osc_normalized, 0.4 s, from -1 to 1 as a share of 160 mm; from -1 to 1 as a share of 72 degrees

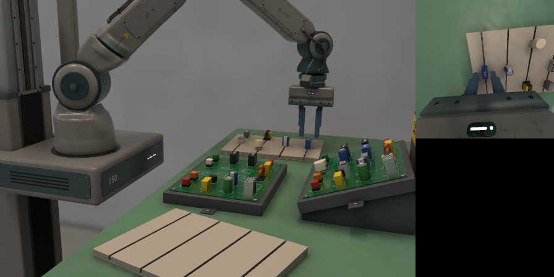R 565 265 55, 0 1 -100, -100 -3 0, 28. Camera 699 -937 327, -32 92 -24, 94 33 1

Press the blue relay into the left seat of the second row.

[-0.007, 0.001, -0.125, 0.000, 0.000, 0.000, 0.50]
